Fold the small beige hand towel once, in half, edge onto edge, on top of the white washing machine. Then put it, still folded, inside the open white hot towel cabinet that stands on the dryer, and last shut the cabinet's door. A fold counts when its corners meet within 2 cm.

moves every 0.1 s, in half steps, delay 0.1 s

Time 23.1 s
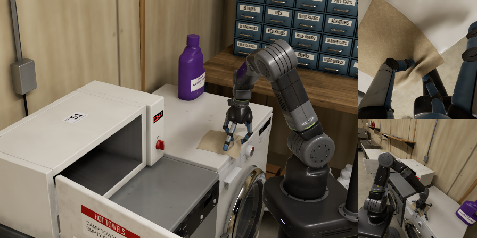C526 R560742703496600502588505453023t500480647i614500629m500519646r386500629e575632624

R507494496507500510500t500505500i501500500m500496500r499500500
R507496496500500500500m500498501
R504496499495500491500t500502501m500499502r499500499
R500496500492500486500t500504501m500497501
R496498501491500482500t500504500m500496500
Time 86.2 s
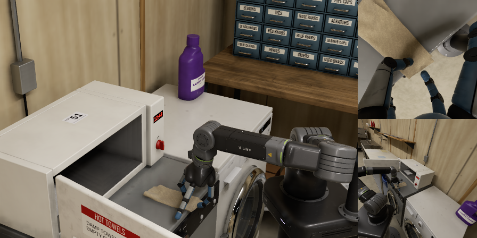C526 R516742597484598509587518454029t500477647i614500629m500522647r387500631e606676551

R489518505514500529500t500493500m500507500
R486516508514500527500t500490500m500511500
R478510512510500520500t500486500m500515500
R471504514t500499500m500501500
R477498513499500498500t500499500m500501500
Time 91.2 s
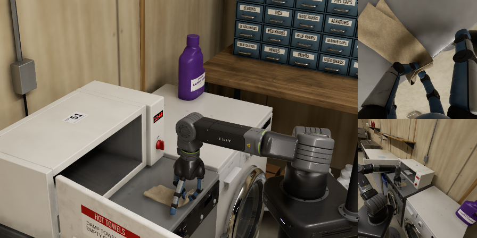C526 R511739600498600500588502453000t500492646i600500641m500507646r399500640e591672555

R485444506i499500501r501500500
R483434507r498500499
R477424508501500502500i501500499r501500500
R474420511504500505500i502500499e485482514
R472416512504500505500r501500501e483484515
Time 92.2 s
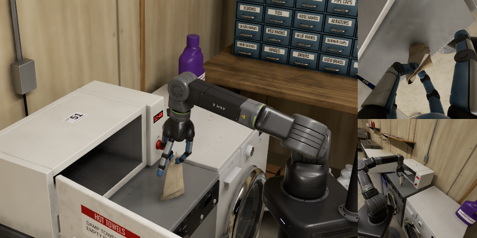C526 R499706604491599505588510453000t500492646i598500641m500507646r405500643e586663562

R464452504509500518500i495500503r505500502
R472468504506500513500
R484482502504500507500
hold
R500498500501500502500
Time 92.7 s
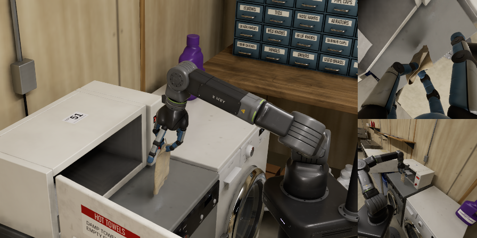C526 R492697605481598510586522454000t500492646i593500644m500507646r410500645e584662563

hold
hold
hold
hold
hold
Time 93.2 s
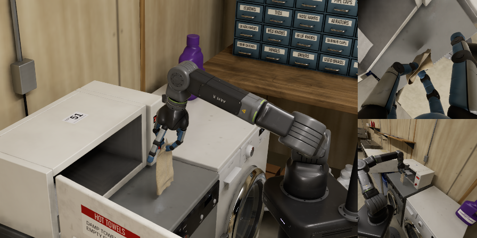C526 R492697605480597510586522454000t500492646i593500644m500507646r410500645e585662563

hold
hold
hold
hold
hold
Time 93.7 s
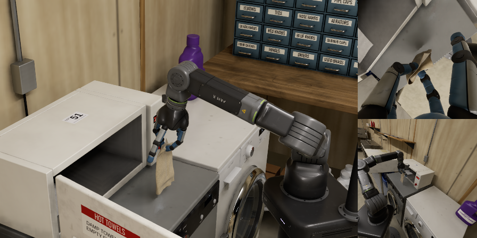C526 R492697605480598510586522454000t500492646i593500644m500507646r410500645e585662563

hold
hold
hold
hold
hold
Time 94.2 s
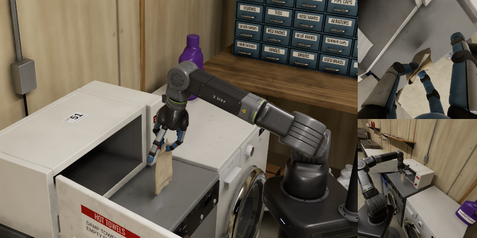C526 R492697605480598510586522454000t500492646i593500644m500507646r410500645e585662563

hold
hold
hold
hold
hold
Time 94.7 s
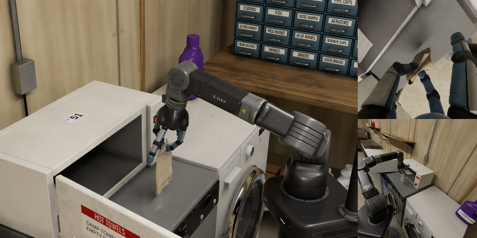C526 R492697605480598510586522454000t500492646i593500644m500507646r410500645e585662563

hold
hold
hold
R494500500505500509500
R486502502509500518500
R479504500516500529500
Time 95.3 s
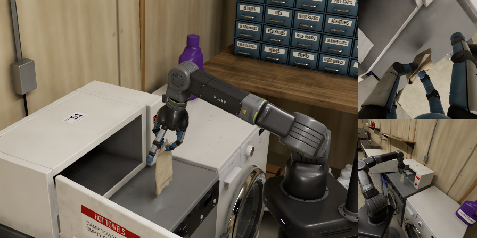C526 R492697606478597511585525454000t500492646i593500644m500507646r410500645e585662562

R475502501520500534500
R473502501521500538500
R472502504521500540500
R472504504519500540500e535564463
R469504502521500540500
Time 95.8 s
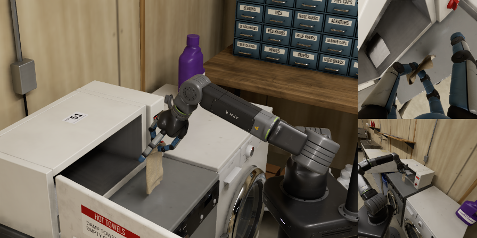C526 R485697606453585525575553460000t500492646i593500644m500507645r410500645e593671555

R466508505521500540500
R458512507521500540500
R450520514519500540500
R439526519519500538500
R430536526521500538500
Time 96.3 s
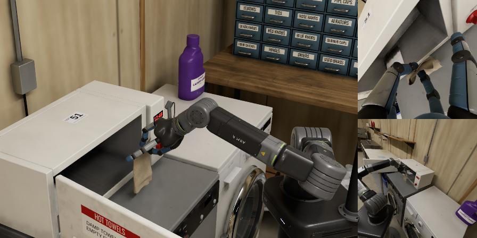C526 R475699609431562537554579471000t500492646i593500644m500506645r410500645e598686548

R423540530521500538500
R424546531518500534500
R426548531514500529500
R430550532510500522500e451554509
R432552531509500516500
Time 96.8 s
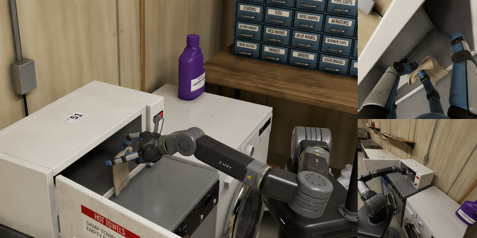C526 R458708616418537544532593482000t500492646i593500644m500506645r410500645e592700547

R437550534507500510500
R436548532504498507500
R436542532
R436536532
R438530532499500498500m500479487e436512532
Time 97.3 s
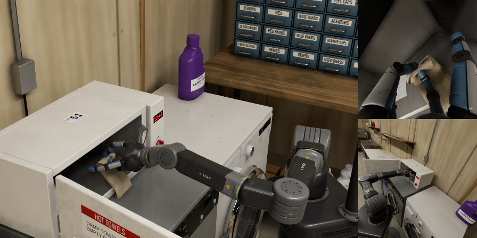C526 R444718623416530545526596486000t500492646i593500644m500506645r410500645e579708552

R440528531496500495500e437506534
R444526530495500491500
R447524527495500491500
R454522523495500489500
R460520519493498490500
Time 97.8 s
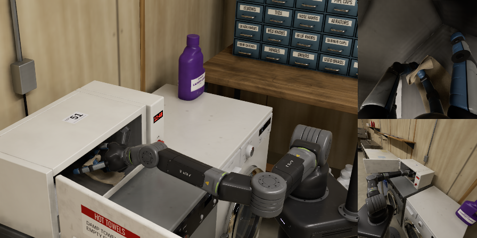C526 R431725630418535545531594484000t500491647i593500644m500506645r410500645e565709559

R469514517493498491500
R477510513496500495500
R487508506499500496500
hold
hold
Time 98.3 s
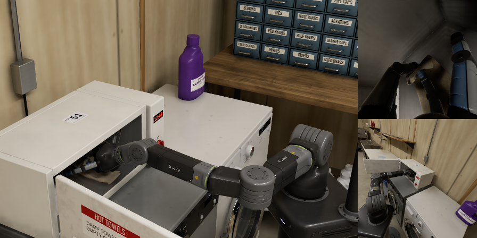C526 R425728633419541543536591481000t500491647i593500644m500506645r410500645e558706565

hold
R496496501501500502500m500480487
R491492505501500504500t500512493i506500497m500485491r494500497
R487488506502500506500t500500498i512500493m500500498r483500491
R488486508504500505500t500498500i519500487m500505501r480500488
R493484504504500505500t500491500m500512502r484500489
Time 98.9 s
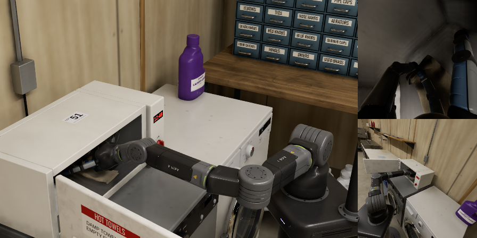C526 R424726634419539543534592481000t500490646i601500640m500507645r399500640e557706565

R500484500t500484500m500519502r489500491
R514486490502500506500t500488500i505500496m500514501r494500495
R528488482i503500497m500508500
R544490473504500505500e544512465
R557490468e555512460
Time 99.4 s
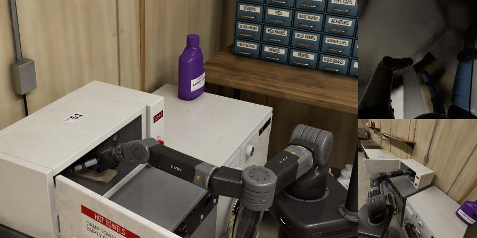C526 R426723632417535544531594483031t500476646i613500631m500524646r386500629e559706564

R572488459i503500497e568506454
R581486457497500497500e576492454
R587484453496500493500
R587480453494500487500
R586476449491502484500
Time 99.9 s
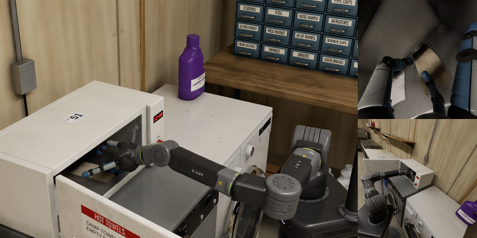C526 R443720623417536543532593483032t500476646i612500632m500524646r386500629e573706554

R584472450488502480500
R576474454490502480500e561464481
R563478464491500482500e547472489
R540486479494500487500
R518492491
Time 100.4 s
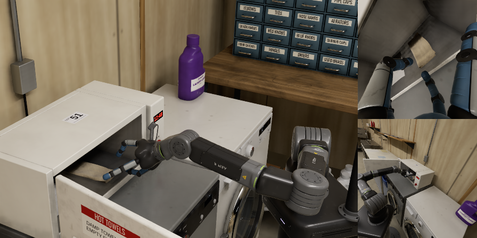C526 R460715612423550540544587476032t500476646i612500632m500524646r386500629e589698548

hold
hold
hold
R516476483491498498500t500502500i503500497m500498500
R535450463483494498500t500501500
R558420440473488499500t500506497i501500499m500491496r503500503
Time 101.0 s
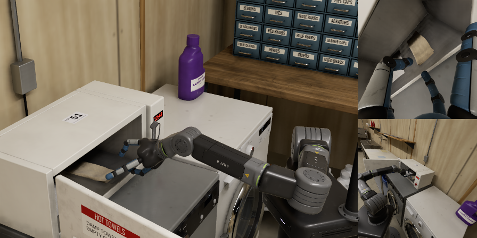C526 R462714611424552539546585475031t500476646i612500632m500524646r386500629e591696548

R567410427468486498500t500504500i503500497m500496500r499500500
R573404418462484498500t500503501m500497501e575426510
R571406412460484497500t500501502r499500499
R569412404460482497500t500503501m500497501
R562420394458482497500t500505500m500495500
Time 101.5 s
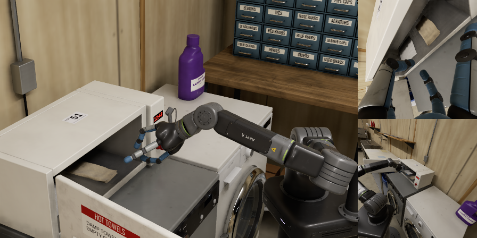C526 R476695594422560517550577460021t500481647i611500632m500519646r386500630e607681549

R557430385456482498500t500505500m500495500
R554436381455482496500t500505500m500495500
R553438377455480496500t500505500m500495500
R551440376453480496500t500505500m500495500
R551442376454480498500t500505500m500494500e546474523
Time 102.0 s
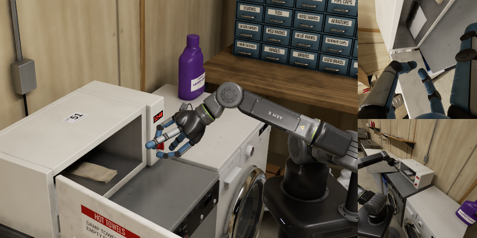C526 R489679568423562485558559444008t500488647i611500632m500512647r387500631e621669554

R551442376454480498500t500505500m500494500
R551442376454480498500t500502499m500496498e535490513
R551442376453480496500t500507496i502500498m500490494r501500500e523510500
R551442376453480496500t500513493i499500501m500482489r503500503e510534485
R550442374454480498500t500517490i496500503m500476485r506500505e504544478
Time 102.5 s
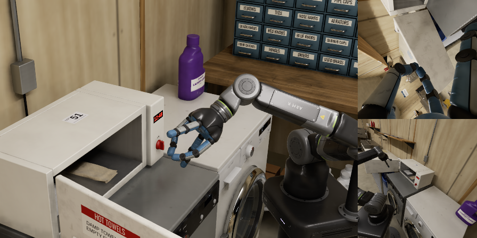C526 R500665539428552453568536436000t500494646i611500633m500506646r388500631e630666558

R549442377454480498500i494500504m500477485r506500505e505544480
R548444375454480498500i494500504r506500505e503542482
R549444377454480498500i493500504m500477484r505500504e504538484
R546446373456480498500i493500504r504500503e503534487
R531452371460482499500i493500504
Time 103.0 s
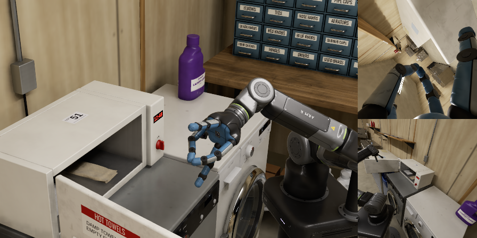C526 R512652510438532428578512438000t500495646i603500638m500505646r396500638e631676553

R506462365466486499500i493500504r502500501
R470480369477492500500i493500504
R438496374487496499500i493500503
R415508380i495500502r503500502e396506483
R413516387498502501500r504500502e388510485
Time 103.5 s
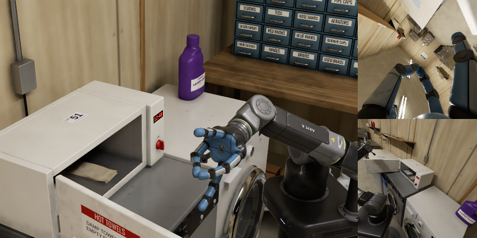C526 R511644480445515418583498444000t500495646i592500644m500505646r400500640e624677551

R433540417e420524489
R461564450e466532489
R484578481r503500501e505542486
R495578497r504500502
R501554502r504500502
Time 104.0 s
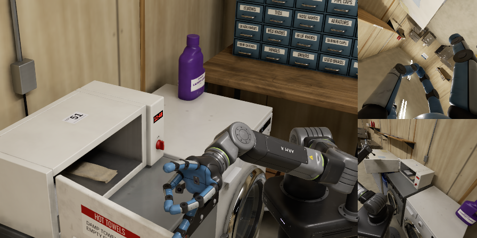C526 R498653464445514418583498444000t500495646i590500645m500505646r404500643e609682548

Rr504500502
hold
hold
R509500516
R519500532502500499500r501500500
